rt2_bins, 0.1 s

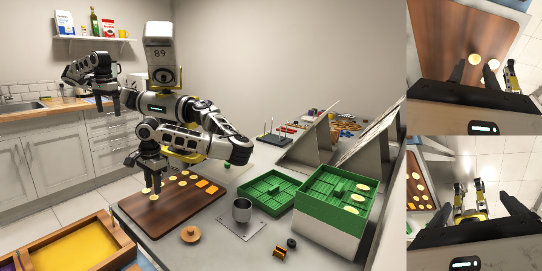R 281 -111 261, 0 0 -100, 0 -100 0, 110. L 374 226 62, 0 0 -100, -18 -98 0, 41. Base. Camera 809 716 486, -78 -51 -35, -55 83 0

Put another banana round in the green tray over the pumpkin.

0 128 128 128 128 128 128 0 128 128 122 128 128 128 159 128 128 128
